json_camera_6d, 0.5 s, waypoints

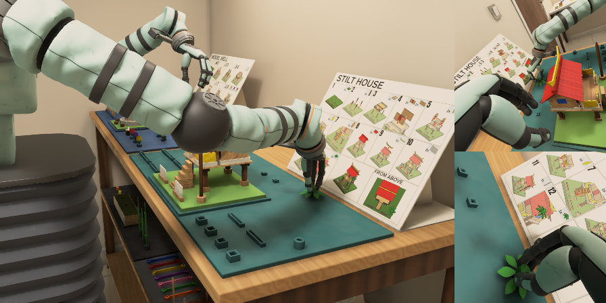R 196 80 987, 1 95 30, 57 -26 78, 10, tips 13 28 104, 20 49 106, 6 51 105. L -88 -181 1139, -6 100 -3, -88 -4 47, 30, tips 12 -18 105, 18 -61 105, 4 -60 106. Base. Camera 388, 0 -96 -28
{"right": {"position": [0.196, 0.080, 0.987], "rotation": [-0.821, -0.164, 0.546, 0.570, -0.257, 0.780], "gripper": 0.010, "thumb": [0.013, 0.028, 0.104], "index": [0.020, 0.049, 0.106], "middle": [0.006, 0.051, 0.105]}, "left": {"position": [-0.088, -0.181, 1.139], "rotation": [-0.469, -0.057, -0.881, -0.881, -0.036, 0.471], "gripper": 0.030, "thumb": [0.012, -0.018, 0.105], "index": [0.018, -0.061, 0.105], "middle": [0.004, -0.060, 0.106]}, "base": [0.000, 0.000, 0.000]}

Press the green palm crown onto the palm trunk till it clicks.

{"right": {"position": [0.196, 0.054, 0.978], "rotation": [-0.821, -0.164, 0.546, 0.570, -0.257, 0.780], "gripper": 0.000, "thumb": [0.013, 0.033, 0.103], "index": [0.019, 0.046, 0.105], "middle": [0.006, 0.048, 0.104]}, "left": {"position": [-0.088, -0.181, 1.139], "rotation": [-0.469, -0.057, -0.881, -0.881, -0.035, 0.471], "gripper": 0.030, "thumb": [0.013, -0.019, 0.105], "index": [0.018, -0.060, 0.105], "middle": [0.004, -0.060, 0.106]}, "base": [0.000, 0.000, 0.000]}
